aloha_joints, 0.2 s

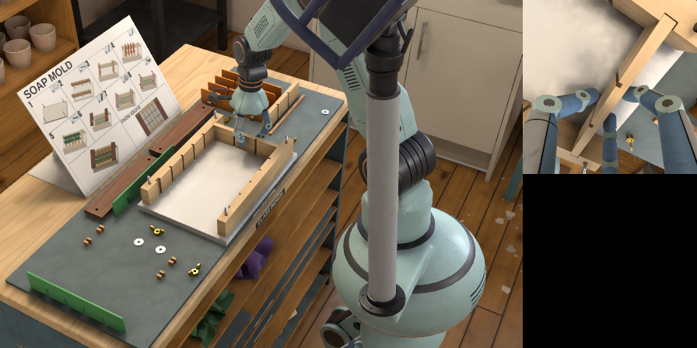R joints 21 23 114 12 39 59, 405 -137 68, 1 9 -100, 0 -100 -9, 33, tips 0 -24 146, 22 12 147, -21 12 147. Torso joints 280. Base. Camera -285 1069 1168, 35 -66 -66, -88 -48 1
[0.367, 0.393, 1.983, 0.217, 0.676, 1.035, 0.23, 0.000, -0.024, 0.146, 0.022, 0.012, 0.147, -0.021, 0.012, 0.147, 0.280, 0.000, 0.000, 0.000]

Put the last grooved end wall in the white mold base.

[0.369, 0.365, 1.977, 0.209, 0.708, 1.044, 0.22, 0.000, -0.024, 0.146, 0.020, 0.011, 0.147, -0.021, 0.012, 0.147, 0.280, 0.000, 0.000, 0.000]
